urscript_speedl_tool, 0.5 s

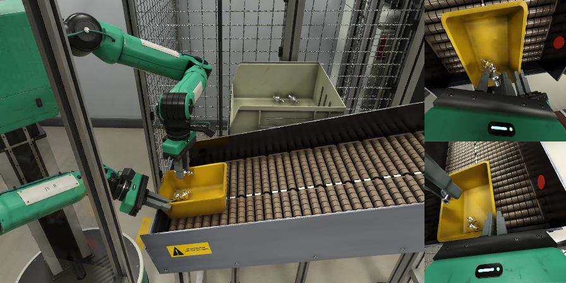R -146 653 637, 85 52 4, -4 14 -99, 7. L -99 588 708, 2 100 -7, -39 -5 -92, 27. Camera 1568, -1 56 83, 100 2 0

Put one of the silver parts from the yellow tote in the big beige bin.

speedl(in_tool([0.000, 0.000, 0.000, 0.00, 0.00, 0.00]), a=5) # right
rq_move(255) # right
speedl(in_tool([0.005, -0.010, -0.023, 0.01, 0.02, -0.01]), a=5) # left
rq_move(254) # left
